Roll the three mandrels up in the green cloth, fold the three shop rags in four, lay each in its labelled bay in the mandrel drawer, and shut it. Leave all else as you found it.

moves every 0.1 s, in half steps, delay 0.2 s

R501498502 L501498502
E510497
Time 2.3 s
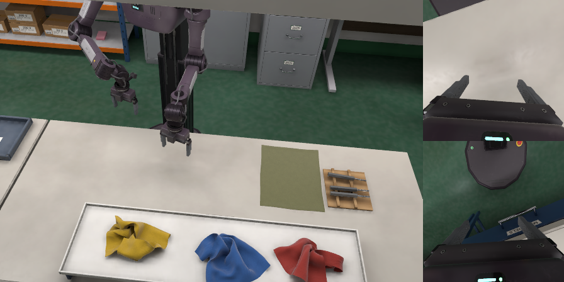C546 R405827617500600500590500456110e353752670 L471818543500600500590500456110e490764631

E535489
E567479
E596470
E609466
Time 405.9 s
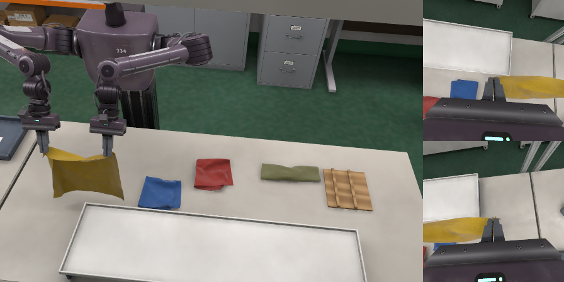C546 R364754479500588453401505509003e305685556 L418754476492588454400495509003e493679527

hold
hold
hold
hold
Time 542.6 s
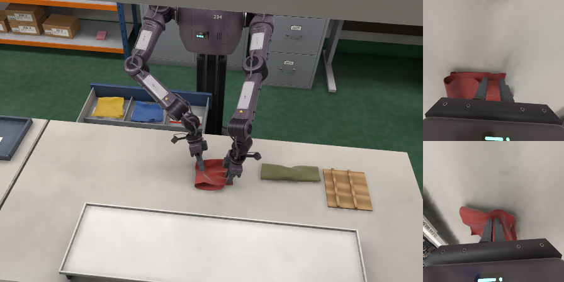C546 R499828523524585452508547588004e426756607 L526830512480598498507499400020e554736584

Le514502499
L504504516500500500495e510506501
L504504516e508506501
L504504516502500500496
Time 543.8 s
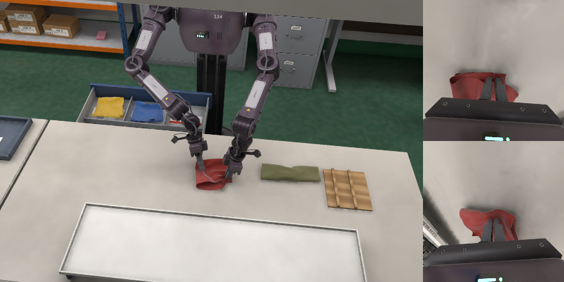C546 R499828523524585452508547588004e426756607 L526830515479598498507500400008e564736583

hold
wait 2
L503504510500500500514
L503504510500500500503
L503504506500498500495
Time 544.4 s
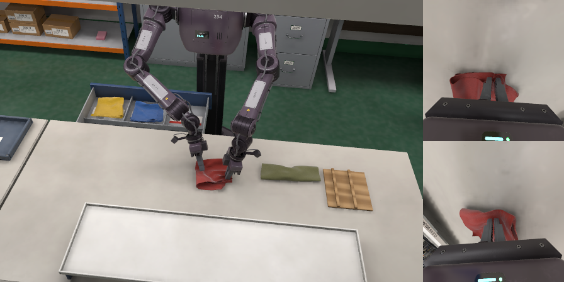C546 R499828523524585452508547588004e426756607 L526830516479598498507500400021e565736583

L500504504
L502504502
L502504500500500498515
L500504500500500498515
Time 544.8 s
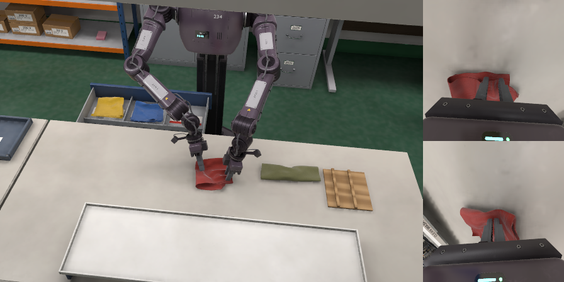C546 R499828523524585452508547588004e426756607 L526830515479598498508499400013e564736583

L500504502
L502504502502502500497
L502504500
L502504500
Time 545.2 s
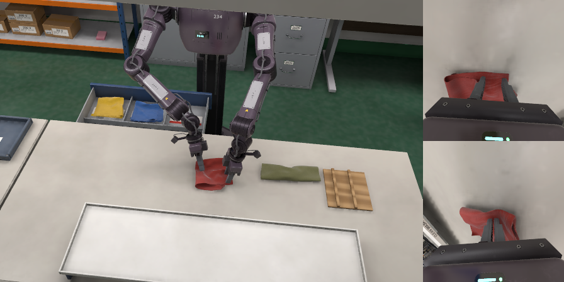C546 R499828523524585452508547588004e426756607 L526830514480598498507500400036e558736583

L502504504500498500506
L505504506498500500500e506502499
L505500510496502500497e540498494
L505492508492504503500
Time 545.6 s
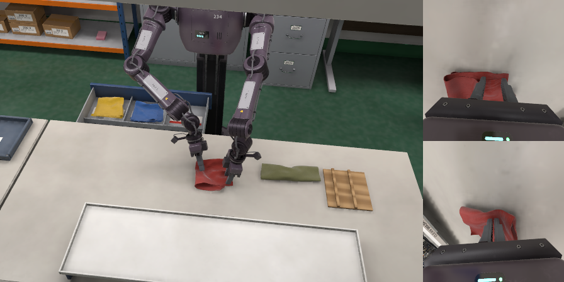C546 R499828523524585452508547588004e426756607 L526830512480598498507500400034e554736584

L504480502488506503496
L504474498484508504490
L502480498481508506500
L502488496481506506492
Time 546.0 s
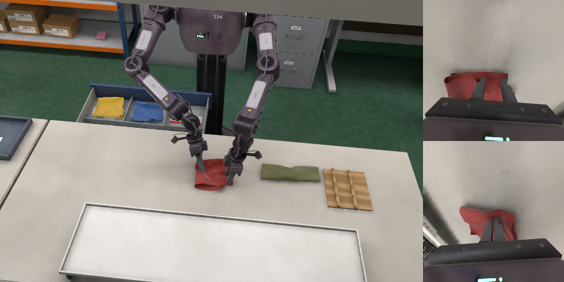C546 R500828523524585453508547588004e426756607 L526827512478597492503493400025e571735583

L501492494481506506500
L501494492481508506493
L501498492481508506500
L501500492482506506500
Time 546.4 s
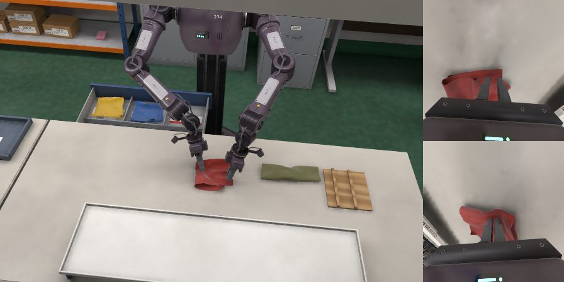C546 R500828523524585452508547588004e426756607 L527825510472594478498477403009e583736586

L501498494486504505500
L500498496490504503500
hold
L500500502498500500503
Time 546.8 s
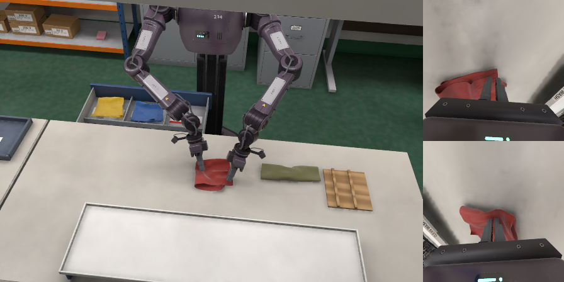C546 R500828523524585452508547588004e426756607 L527825508468590470495467406009e589737588

L500502502500500500503
L500504502500500500503
L498508502500500500503
L500510504500500500495
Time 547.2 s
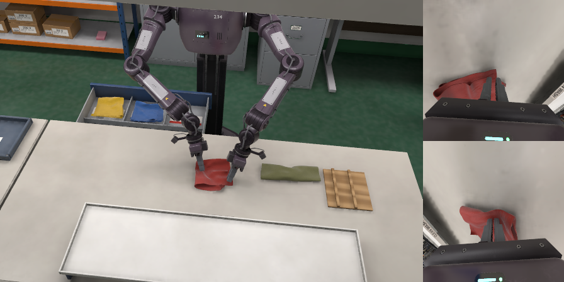C546 R500828523524585452508547588004e426756607 L527826508468590469495466406012e589737588

L498510504
L500508502
L500506502
L500504502
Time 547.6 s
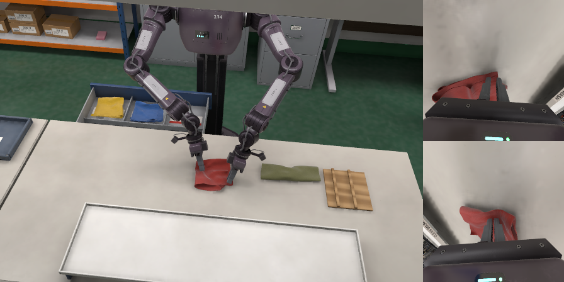C546 R500828523524585452508547588004e426756607 L527828508468590469495466406012e588739588

hold
hold
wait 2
L498500500498502500500
L495500494498504500500
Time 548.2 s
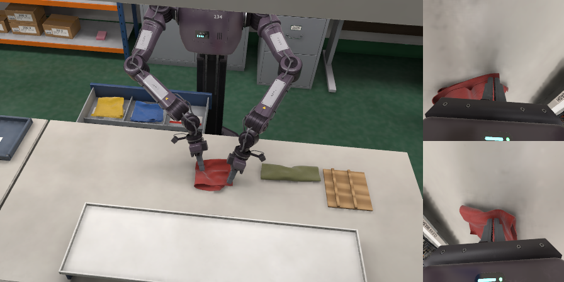C546 R500828523524585452508547588004e426756607 L527829508468590469495466406003e588739588

L495500490498508500500
L493498487496510500500
L492498485496510500500
L491500487496510500500
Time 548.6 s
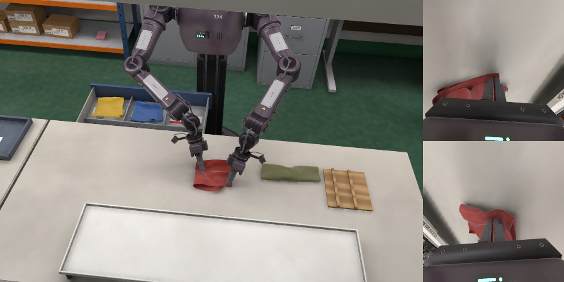C546 R500828523524585452508547588004e426756607 L526829506466589469490464407003e586739587

L491500487496510500500
L491500489496512500500
L491500489496512500500
L491500489496510500500
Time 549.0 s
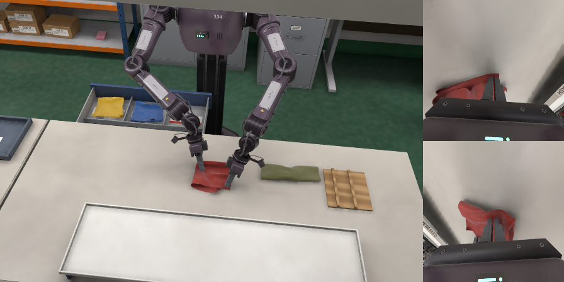C546 R500828523524585452508547588004e426756607 L524829502463588470481461410003e581739586

L491500491496508500500
L491500495498506500500
L496500498
hold
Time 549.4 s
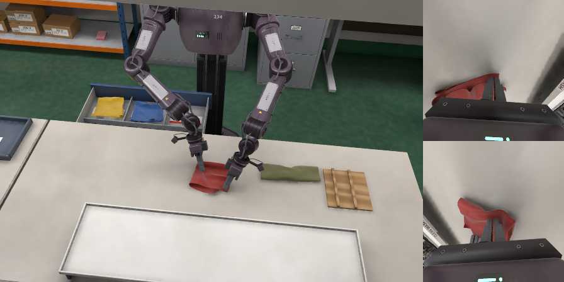C546 R500828523524585452508547588004e426756607 L523829500461587470477460412003e577739585

hold
R498492502 L500498504
R498484500 L500494504
R499472494500498498500 L500490504500500502500
R503466490 L500486504
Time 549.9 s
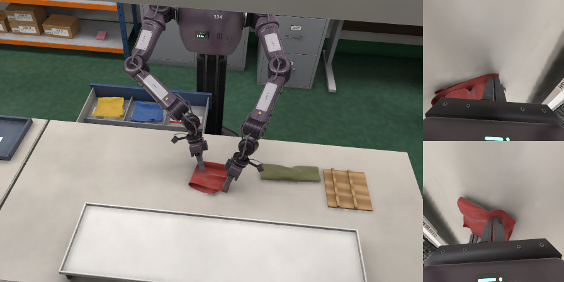C546 R499827523524585453508547588004e426755607 L522828500461587471477460412003e577739585

R510470475497496494500 L501484508500498502500
R516478458495494488500 L503484512
R519484446493492487500 L506488516500496504500
R520486440491492487500 L506492518501494508500
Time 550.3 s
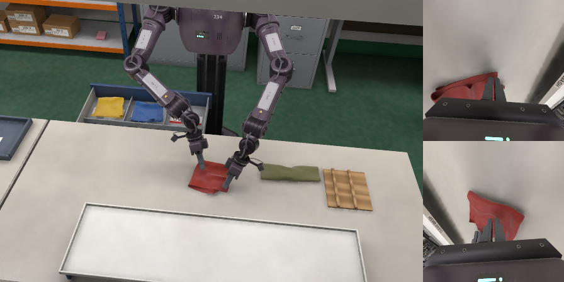C546 R501822519528583452507548588004e428753605 L523826500460587471478460411003e580738585

R522488438490492485500 L506496521501492508500
R522492439492492485500 L506496519501492508500
R519498448493492487500 L506498518501496506500
R514502456493494489500 L505502514500496502500
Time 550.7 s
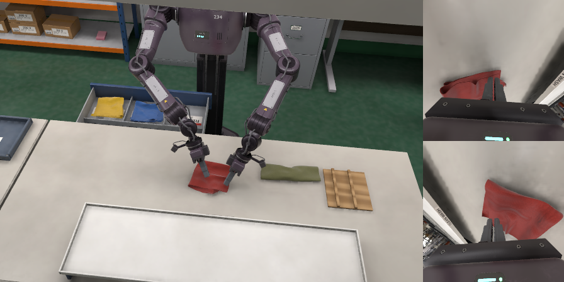C546 R506819503542576450507552585004e438751601 L524825504456584469485459410003e588739588

R509512467495496492500 L501504512500496502500
R508518479500498496500 L499504510
R507522493500500496500e592476493 L501504508
R502508496498498498500e570482501 L501504506500498500500
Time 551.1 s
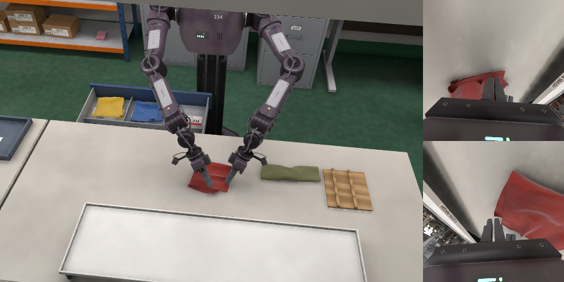C546 R509822495548572449507554584004e454747598 L525826506456584468488459410003e591740590

R494492497 L501502506
hold
hold
hold
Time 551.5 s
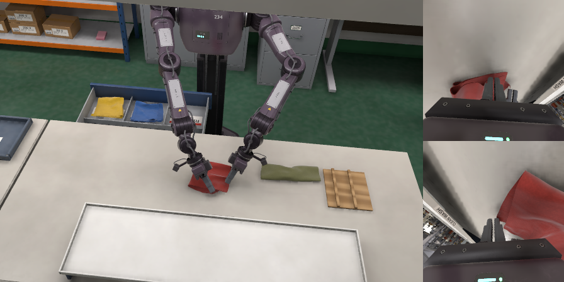C546 R510823492549571450507555583004e464744598 L526827506456584468489459409003e592740590

R495496511
hold
R497498510
R497502510 L498500504
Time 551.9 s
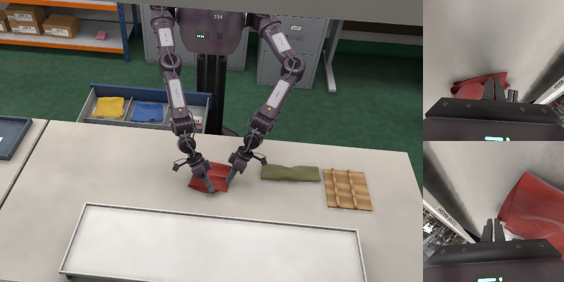C546 R510824492549571450507555584004e464744598 L525827506456584468489459409003e592740590

R497504510 L498502502
R499508512 L498504502
R499512512 L498504502
R497514512 L498506502
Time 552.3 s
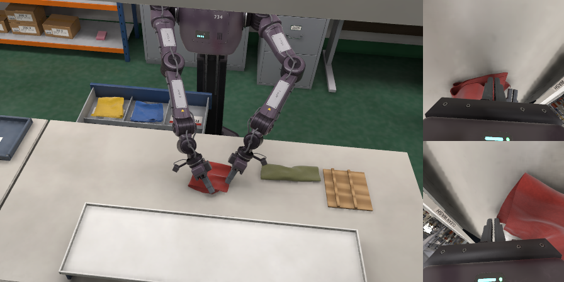C546 R510826492549571449507555583004e466746599 L525828506456584468489459409003e591741590

R497510512 L498504502e487502495
R499506512 L498500502
R499506514 L498502500
R497506514 L496502500500502500500
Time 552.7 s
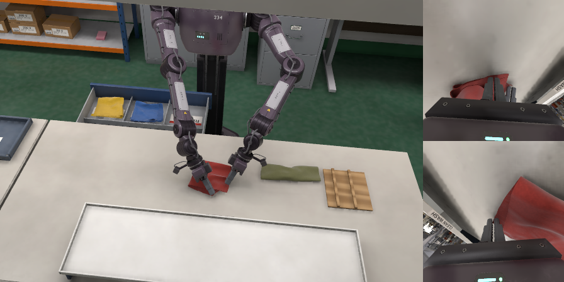C546 R510828492549571449507555583003e467749600 L525828506456584468489459409003e591741590

L494500497
L493500493500504500500
L491500491500504500500
L489500489500504500500
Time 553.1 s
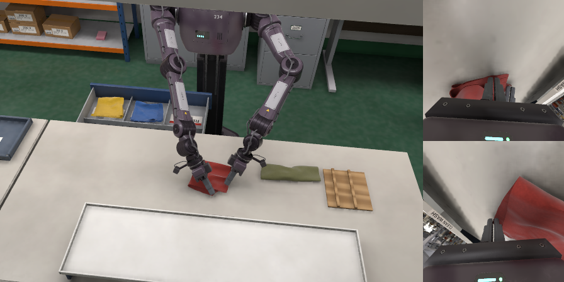C546 R510828492549570449507555583003e466749600 L524828505455584468487459410003e588741589

L489500491500504500500
L489500491500504500500
L489500491500504500500
L489500491500506500500
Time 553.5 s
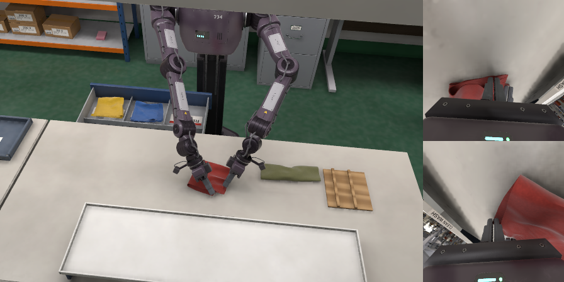C546 R510828492549570449507555583003e466749600 L522828503454583470485459410003e584741587

L489502491
L489502491500504500500
L491500493500506498500
L492500497
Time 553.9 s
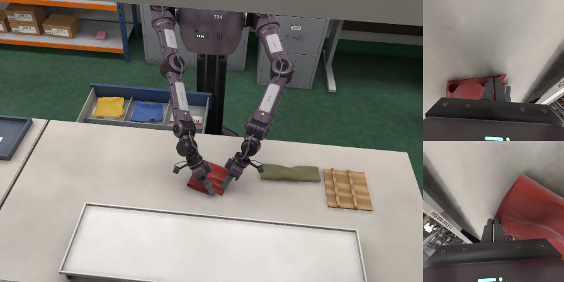C546 R510828492549570449507555583003e466749600 L520828500453583472482459411003e578741586

L492500499500502500500
hold
hold
hold
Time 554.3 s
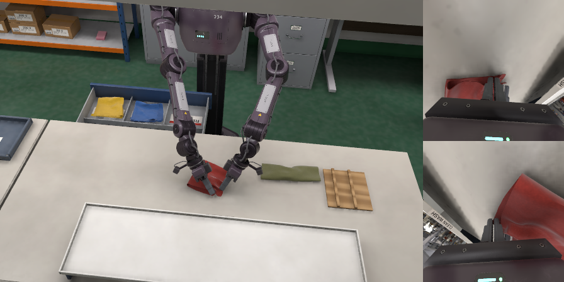C546 R510828492549570449507555583003e466749600 L519828499452584473479459411003e574740585

L500494504
L500488504500498500500
R495502513e479492492 L500478502500496500500
R495492511 L502468504500496500504
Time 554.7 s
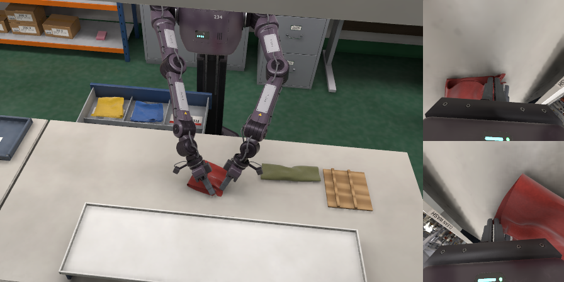C546 R510828492549570449507555583003e466749600 L519828499453584473480459411003e576740585

R495478511 L503466506500496500500
R493464509 L505470508500492498507
R487458511 L505472508502484496500
R480464518 L505478508503476494506
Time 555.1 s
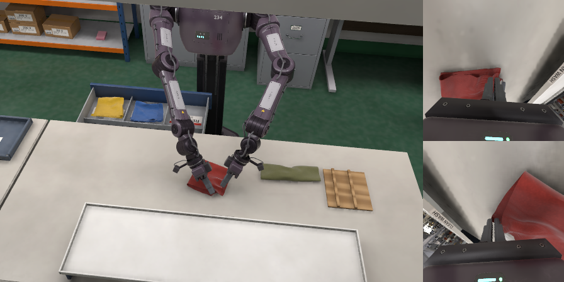C546 R510824493549571449507555583004e456741596 L521821499455584470485460410010e582737586

R459470530500502504500 L503486508505472491500
R438474542501504508500 L503488508505472491505
R425474550501506508500 L503486508505472491500
R421476554501506508500 L507486509505472491506
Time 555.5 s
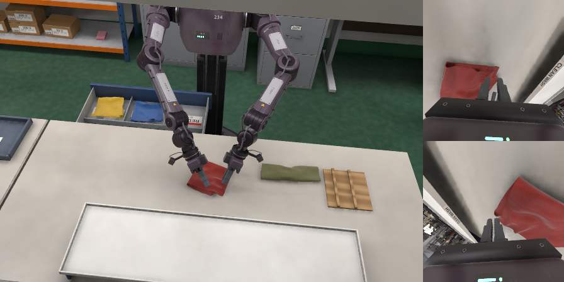C546 R499817499545573448507555583004e438730594 L522818500467588465502464407021e584736586

R421478556503506510500 L507486509505472489500
R419480556503506510500 L507486509505472489505
R419480554501506510500 L507484509505472491500
R419482556501506510500 L507484509505472491506
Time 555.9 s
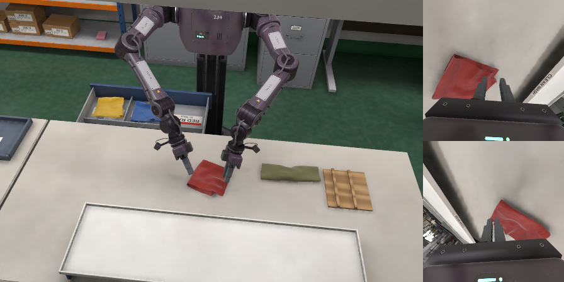C546 R484813510538576447507555583004e418721600 L523815501480591463518466408032e582734585

R419480558501504510500 L503488510505472491500
R420482560501504510500 L501492510507470491506
R426484564501506508500 L497492510506470495500
R431490569501504506500e436506563 L493492509504472502506
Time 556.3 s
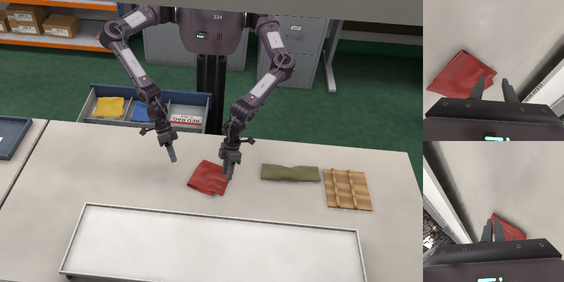C546 R466808522530578445507555583004e403714610 L524813503494593464536469412044e576733583

R437494575498502504500e435518573 L489496509507472507500e467498495
R442500578496502502500e443512572 L483498508505472510507
R446500578494500503500e448512580 L481500506503472512500
R447498578494500503500e453518589 L481506508505474512506
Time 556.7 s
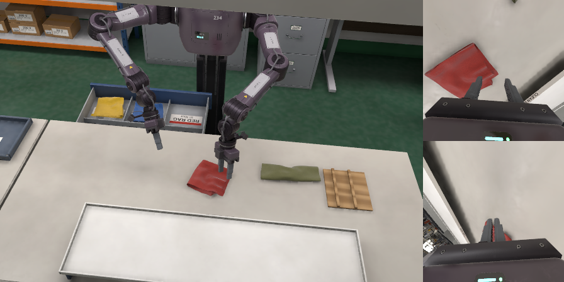C546 R451807538526578444507557582004e388715626 L521812504497594467556474421057e571733583

R449496577e459520595 L481502508505472512500
R450496579496500500500e466514600 L479500508505472512506
R450498581494502501500e475514607 L479502506505472512500
R450496583494502503500 L479504506503472512506
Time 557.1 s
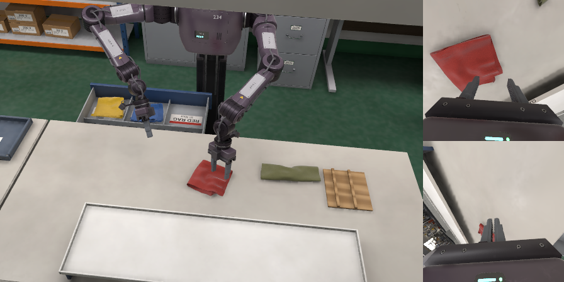C546 R439807556525577441507560580004e378719649 L516813505496595470573483434069e566734582

R448498584494500503500 L479502506503472512500
R452496579494500501500 L482500506505472512507
R460496566 L481502508505474512500
R473496547498500502500 L481504508503474512503
